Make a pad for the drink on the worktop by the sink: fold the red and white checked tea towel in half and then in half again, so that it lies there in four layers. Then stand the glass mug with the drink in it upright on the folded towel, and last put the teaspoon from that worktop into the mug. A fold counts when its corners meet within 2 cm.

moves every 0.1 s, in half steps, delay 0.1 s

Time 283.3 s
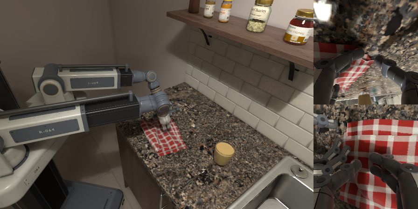C538 R511679433509590542537536415012t500485646i512514647m488514647e482622398 L516684455540587470578485561027t500523646i512490646m488467646e468627465

R496516498
R498516499
R496516498
R496510498
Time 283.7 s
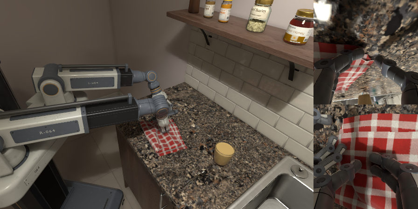C538 R510683433509590542538536415012t500485646i512514647m488514647e482625398 L516684455540587470578486561027t500523646i512490646m488467646e468627465

R498502499
L496502498
Rm500503501
hold
Rm500504501 L490502497
L485502494
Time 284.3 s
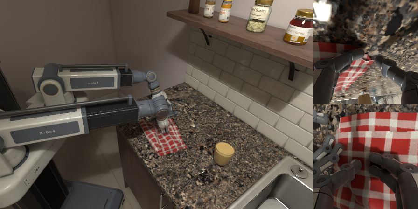C538 R510683433509590542538536415011t500485646i512514647m488512646e482626398 L516684455540587470578485561027t500523646i512490646m488467646e468627465

L483502493
Rm500504502 L483502493
Rm500505502 L483502493
L483502493
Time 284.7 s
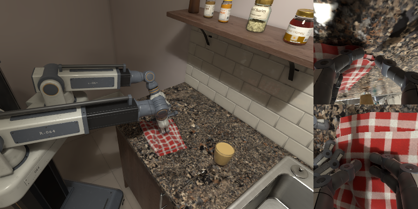C538 R510683433509590542538536415011t500485646i512514647m488513646e482626398 L513684454540587470578485561027t500523646i512490646m488467646e465627464

L483502493
Rm500505502 L485502494
Rm500506502 L489502496
hold
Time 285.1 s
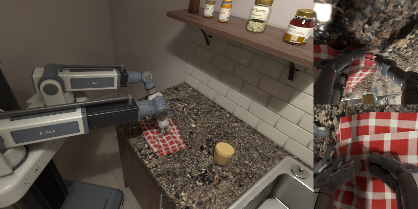C538 R510683433509590542538536415011t500485646i512514647m488513646e482625398 L510684453540587470578485561027t500523646i512490646m488467646e462627463

hold
hold
L495502504
Rm500507503 L494502511
L492502514
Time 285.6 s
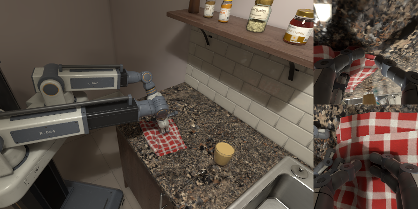C538 R510683433509590542538536415011t500485646i512514647m488513646e482625398 L510684454540587470578486561027t500523646i512489646m488467646e462627464

L494502515
hold
Li500496501
L497504501
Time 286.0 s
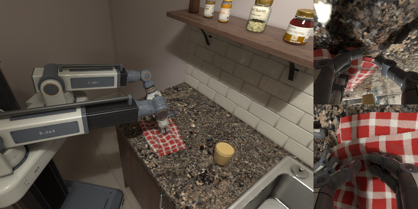C538 R510683433509590542538536415011t500485646i512514647m488513646e482625398 L509684456540587470578486561028t500523646i512488646m488467646e462627466

hold
R498498499m500508503 L497500501
R498486499 L499490502503502504500i500496502
R501472498 L498480499507504508500
R515468497502500501500m500504501 L496476495513504514500
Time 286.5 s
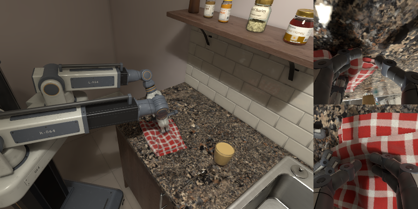C538 R510681433509590542538536415015t500485646i512514647m488519649e482623398 L509682456536589471579487560030t500523646i512485648m488467646e463625465

R531474497501500503500m500496498 L489478494517506519500
R545486497502498505500m500494498 L488484493520508522500
R552494496501498507500 L486490492522510526500
R557498497501498507500m500497499 L484494491524510527500
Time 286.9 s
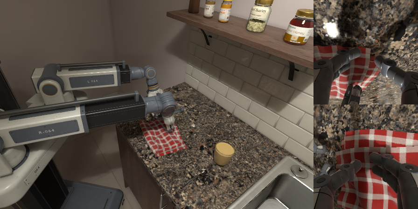C538 R519678432505590542537538415013t500485646i512514647m488516647e493621397 L506679456520596483584492554030t500523646i512484648m488467646e470619459

R557498497502498508500 L481494492524508527500
R552498496 L483494493522508523500
R543498496502500505500 L486494492518508521500
R524496497 L491494495511504513500
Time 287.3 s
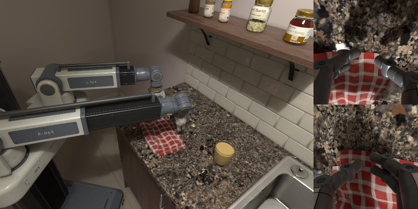C538 R531678432500590544536541416012t500485646i512514647m488514647e507621397 L503678455502600498588499548030t500523646i512484648m488467646e476616451

hold
hold
hold
R498498499 Li500495499m500504500
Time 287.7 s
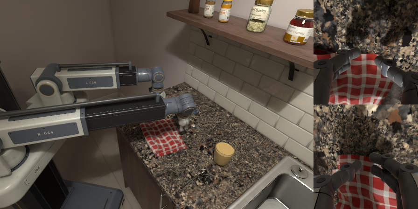C538 R532677432499590544535541416012t500485646i512514647m488514647e508621397 L502678454500600500588500547030t500523646i512484648m488467646e477616450

Lm500512500
Lm500511500
hold
hold
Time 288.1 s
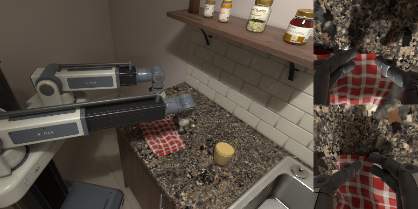C538 R532678432500590544535541416012t500485646i512514647m488514647e508621397 L502678454500600500588500547027t500523646i512480647m488478647e477616450

hold
L502510496500512500500
L506522497500524500500
L507524495500524500500
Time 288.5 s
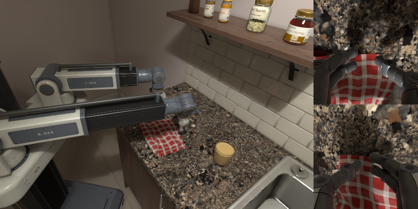C538 R532678432500590544535541416012t500485646i512514647m488514647e508621397 L503681454500600500592500539027t500523646i512479647m488479646e478618450

L505522496500518500500
L501520498500510500500
L500516500
L498508499
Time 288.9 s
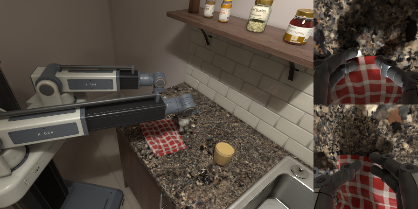C538 R532678432500590544535541416012t500485646i512514647m488514647e508621397 L504685454500600500595500531026t500523646i512479647m488479646e479622450

L498506499
Lt500499500i500499500
hold
Lt500495500i500505500m500503501
L496506498m500504501
L495506497t500495500
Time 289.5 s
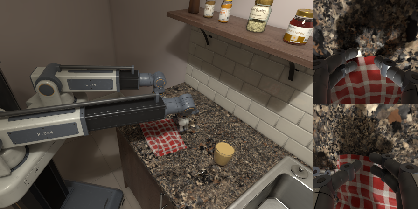C538 R532678432500590544535541416012t500485646i512514647m488514647e508621397 L504685454500600500595500531021t500520645i512482647m488480646e479622450

L494506499t500495500i500506500m500504500
L492506498t500495500i500505500m500504500
L492506498t500495500i500505500m500504500
L493506496t500495500i500505500m500504501
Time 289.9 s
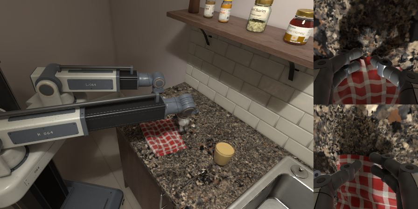C538 R532678432500590544535541416012t500485646i512514647m488514647e508621397 L503685453500600500595500531011t500514645i512487647m488485646e478622450

L493506496t500496500i500505500m500503501
L492506498t500496500i500505500m500503501
L492506498t500496500i500505500m500504500
L494506499t500496501i500505500m500504501
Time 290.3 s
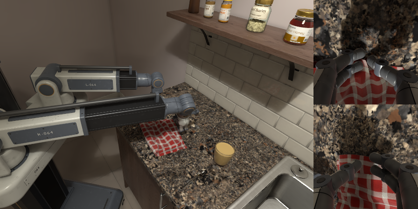C538 R532678432500590544535541416012t500485646i512514647m488514647e508621397 L501685453500600500595500531001t500509645i512493646m488490646e477622449

Lt500496501i500505500m500503501
L496506498t500496501i500505500m500503501
Li500505500m500504500
Lt500500499m500505500
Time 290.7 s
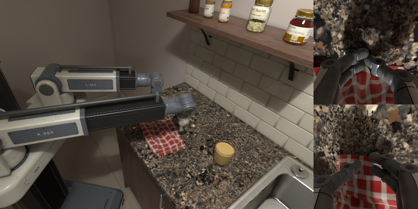C538 R532677432500590544536541416012t500485646i512514647m488514647e508621397 L501685453500600500595500531000t500507646i512497647m488493647e476622449

Lt500498499i500502499m500501500
Lt500493497i500505497m500504498
R498498499 L500506500t500487495i500508496m500507497
R489500494498498504500 L498498499498496499500t500484493i500511495m500510496
R479500489497496510500 L498486499496492498500i500510495
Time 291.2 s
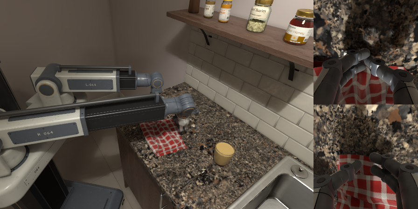C538 R531678431498590543536541416012t500485646i512514647m488514647e508621397 L501685453501600499595500532000t500505646i512499646m488493646e476622449

R474500486498498512500 L496476498495490497500
R474500486496498511500 L496470495493488496500
R477500488497498510500 L498468487488486493500
R481500489498498508500 L499470481481482492500
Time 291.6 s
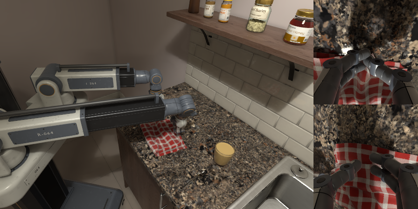C538 R526678429490591541534542416012t500485646i512514647m488514647e508621396 L501680451504600493591499540000t500504645i512499646m488494647e474618451

R482500490498498508500 L499472477478480490500
R482500490498498508500 L499472477476480489500
R482498490498498508500 L499474477478482490500
R486498492499498506500 L498478478480484491500
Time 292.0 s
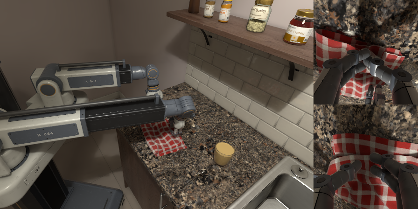C538 R522679427484590540532543415012t500485646i512514647m488514647e508622395 L502674446513597479584500554000t500504645i512499646m488494647e469615454

R491498495 L498486487488490493500
L497492496
hold
hold
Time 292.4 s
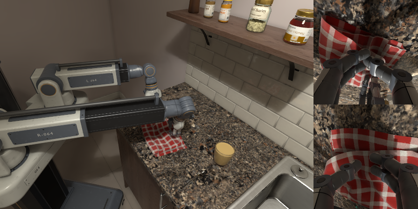C538 R521679426483590539532543416012t500485646i512514647m488514647e508622394 L502673444517595474582501557000t500504645i512499646m488494647e467614455

R508496515500502491500
R518496530502504480500 L498498499
R523496538503504474500
R526498539503506474500
